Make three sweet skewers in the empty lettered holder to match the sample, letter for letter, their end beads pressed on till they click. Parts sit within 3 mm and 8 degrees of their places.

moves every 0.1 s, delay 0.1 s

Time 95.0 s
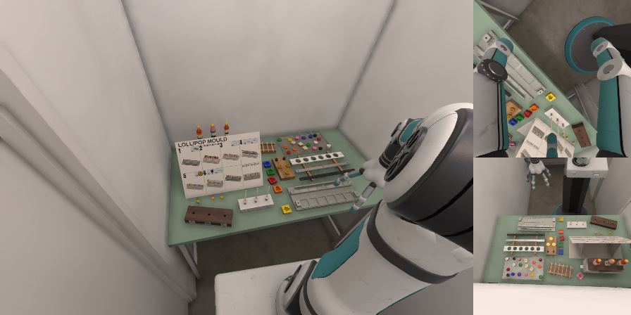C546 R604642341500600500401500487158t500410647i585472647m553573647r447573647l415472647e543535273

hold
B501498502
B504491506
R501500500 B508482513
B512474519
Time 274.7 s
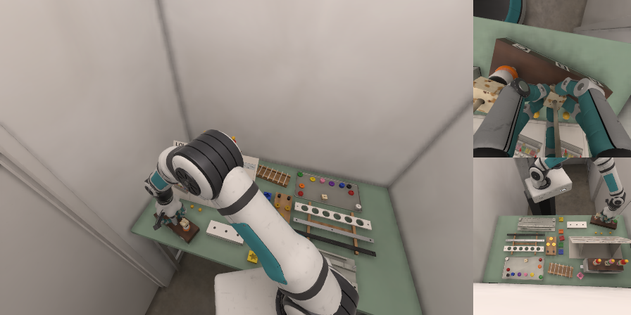C546 R426703352499600501454498589022t500482646i519494647m513517647r489515646l481494647e483567307

Rt501507496
Rt501507496r509491493
Rt501507496
Rt501505497i487507493m492488493r507493495l509504495
Rt500502499i496502498m497496498r502497498l503501498
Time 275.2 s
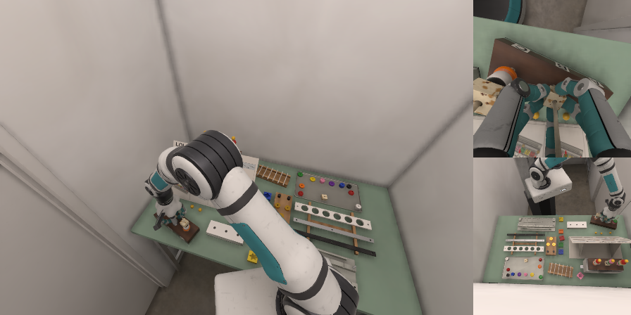C546 R426703352499600501454498589022t500482646i519494647m513517647r489515646l481494647e483567307

Rt500499500i501500500m501500500r500501500l499500500
hold
Rt500499500m501500500r500501500l499500500
Rt500499500i500500499m500500499l499500500
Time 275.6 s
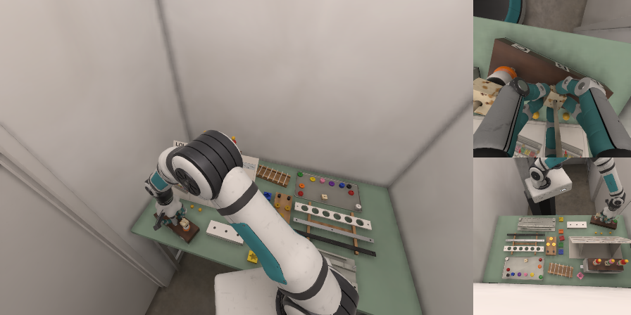C546 R426703352499600501454498589025t500481646i521493647m514518648r488516647l479493647e483567307

Rt500497500i502499499m501502499r498502499l497499500
Rt500494500i506498499m503505499r496505499l495498500
Rt500494500r496505500
Ri503499501m501503500l497499500
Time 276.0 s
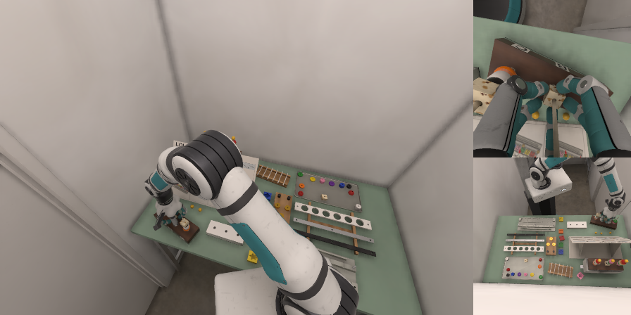C546 R426703352499600501454498589035t500475646i525492646m516522647r486520646l475492647e483567307

Rt500498501
R501496499m499499500
R501491499
R502484499
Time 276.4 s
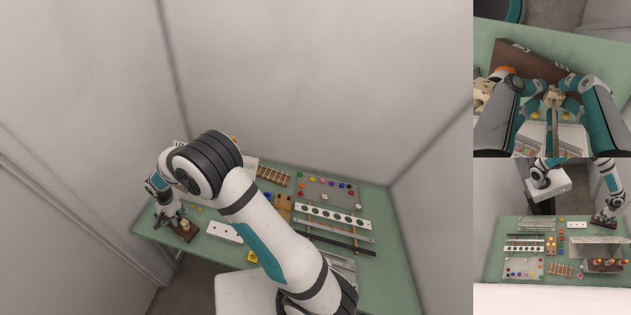C546 R426702352499600502454498589037t500473647i526491647m516522647r484522646l474491647e484566306

R502478499
R501470499
R501464499
R501460499
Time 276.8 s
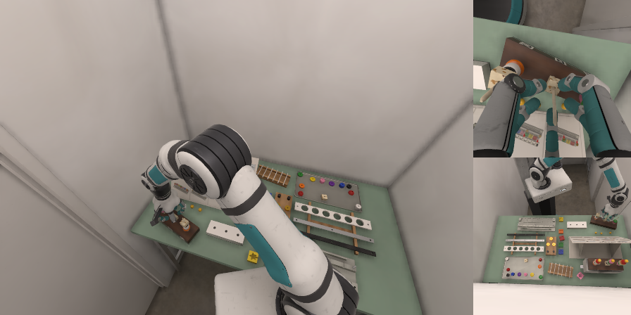C546 R426690352499600502454498589037t500473647i526491647m516522647r484522646l474491647e488560303

R501461499
R501469499
R501479500
R501490500
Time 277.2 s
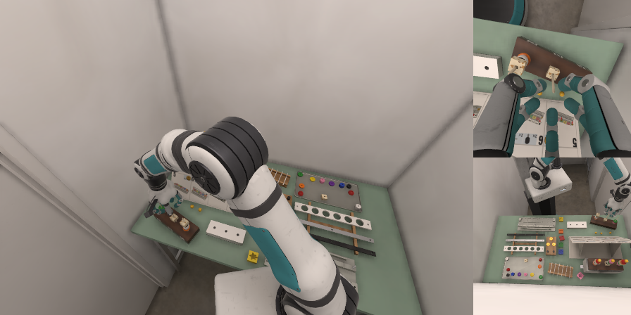C546 R426677352499600502454498589037t500473647i526491647m516522647r484522646l474491647e493555300

hold
hold
R501499499
Rt500502500i498501500m499498500r501499501l502501500
R505499498t500503499i496501498m498497498r502498499l504501498
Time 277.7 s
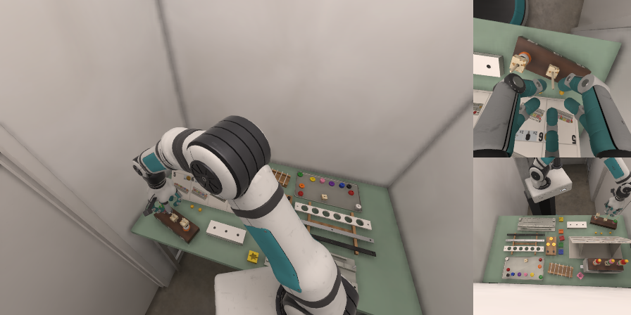C546 R426677352499600501454498589037t500474647i526492647m516522647r484522647l474492647e493555299

R511499498t500507497i491503496m495493496r505493497l509503496
R519499497t500500499i499500500m499500500r501499500l501500500
R526499496500499500500t500498501
R535499495500498500500m502503502l496499502
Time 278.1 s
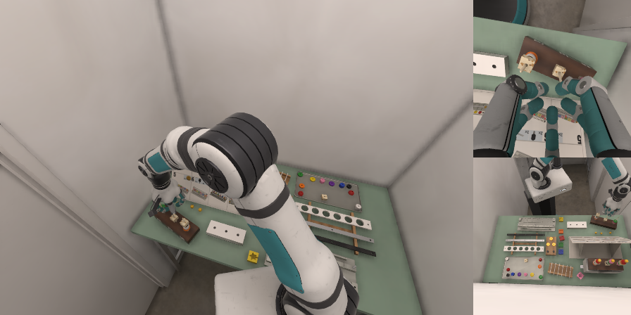C546 R433677351499600501454498589030t500476646i522493646m513519646r487519646l478493646e497552298

R542499494500497500500
R549499493500497500500
R553498492500497500500
R554498492500497500500
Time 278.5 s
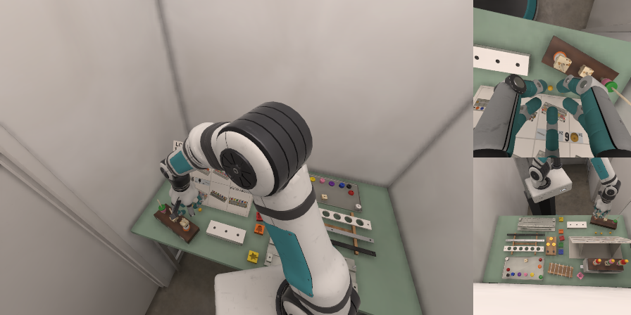C546 R453677348498600501450498587033t500475647i523492647m514520646r486520647l476492646e507545294

R554498492500497499500
R554499492500497499500
R555499492500497499500
R555500495500497499500
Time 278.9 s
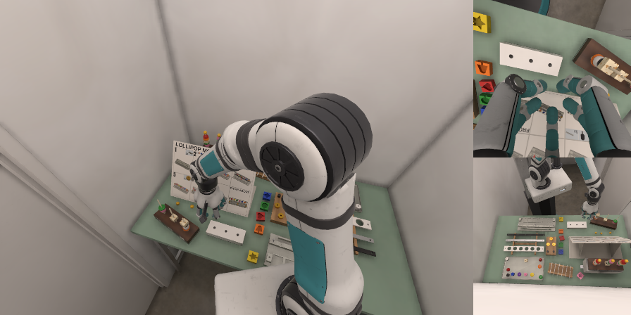C546 R476676345498600501446498584033t500475647i523492647m514520646r486520647l476492646e519539288

R555500498500497499500
R555501500500497499500
R554502503500497499500
R553503506500497499500
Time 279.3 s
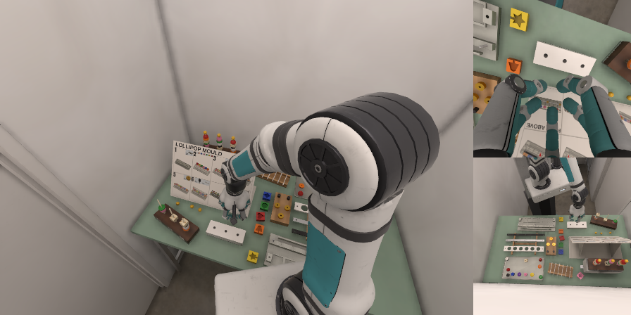C546 R499677345498600501442498582033t500475647i523492647m514520646r486520647l476492646e528537284

R553503509500497499500
R553504513500497499500
R552505515500497499500
R551506518500497499500
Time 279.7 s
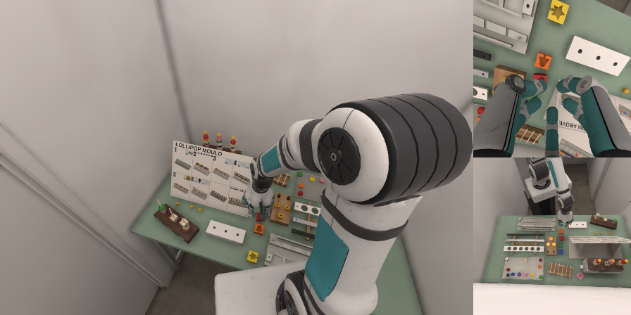C546 R521679350498600501439498579033t500475647i523492647m514520646r486520647l476492646e533537286

R551506519500497499500
R551506520501497499500
R551506520501497499500
R552506520500497499500
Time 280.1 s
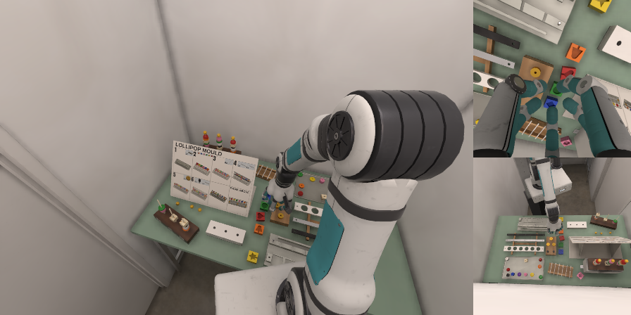C546 R542682357498600501435498576033t500475647i523492647m514520646r486520647l476492646e539539294

R552506519500497499500
R551506519500497499500
R551506519500497499500
R551507518501497499500
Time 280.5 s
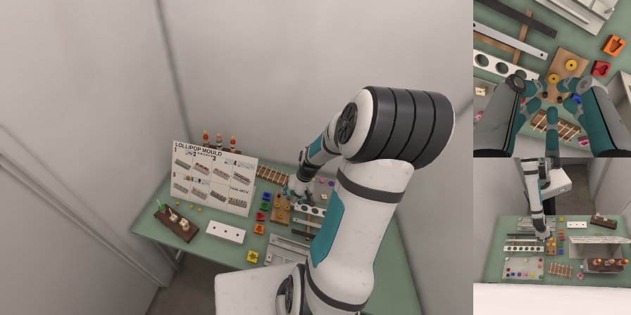C546 R564685365498600500432499573033t500475647i523492647m514520646r486520647l476492646e547544303

R551508517501497499500
R551507517500497499500
R551507517500497499500
R551507516500497499500
